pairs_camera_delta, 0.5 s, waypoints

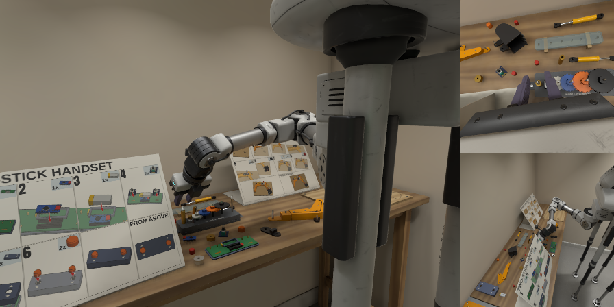R -149 147 817, -36 67 65, 80 -13 58, 30. Base. Camera 379, -3 -99 -17

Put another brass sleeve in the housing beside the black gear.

position x=+29 y=-25 z=+65 rotation rx=-8.2 ry=-3.5 rz=-7.1
